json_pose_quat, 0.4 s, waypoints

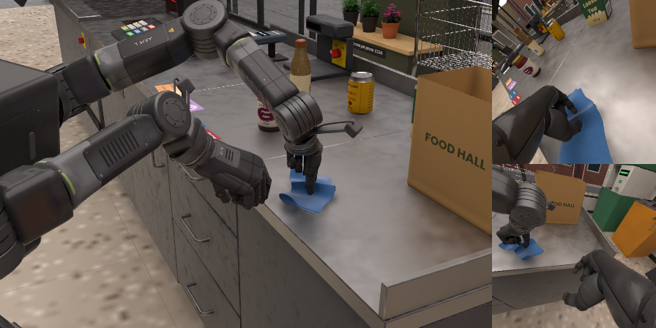R 510 79 118, -11 41 -91, 97 25 0, 27, tips 15 18 125, 15 76 125, 6 44 74, -10 40 66, -21 39 59. L 557 349 15, 1 1 -100, 14 -99 0, 5, tips 15 -34 123, 16 -64 124, 6 -44 70, -10 -40 63, -21 -39 57. Camera 828 -712 568, -33 85 -42, 93 36 -2
{"right": {"position": [0.510, 0.079, 0.118], "rotation": [0.171, -0.596, -0.773, -0.133], "gripper": 0.027, "thumb": [0.015, 0.018, 0.125], "index": [0.015, 0.076, 0.125], "middle": [0.006, 0.044, 0.074], "ring": [-0.010, 0.040, 0.066], "little": [-0.021, 0.039, 0.059]}, "left": {"position": [0.557, 0.349, 0.015], "rotation": [0.002, -0.997, -0.072, -0.004], "gripper": 0.005, "thumb": [0.015, -0.034, 0.123], "index": [0.016, -0.064, 0.124], "middle": [0.006, -0.044, 0.070], "ring": [-0.010, -0.040, 0.063], "little": [-0.021, -0.039, 0.057]}}

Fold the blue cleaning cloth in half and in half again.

{"right": {"middle": [0.006, 0.043, 0.074]}, "left": {"position": [0.556, 0.349, 0.016], "rotation": [0.001, -0.997, -0.071, -0.002], "gripper": 0.009, "thumb": [0.015, -0.031, 0.124], "index": [0.016, -0.066, 0.125], "middle": [0.006, -0.044, 0.072], "ring": [-0.010, -0.041, 0.064], "little": [-0.021, -0.039, 0.058]}}
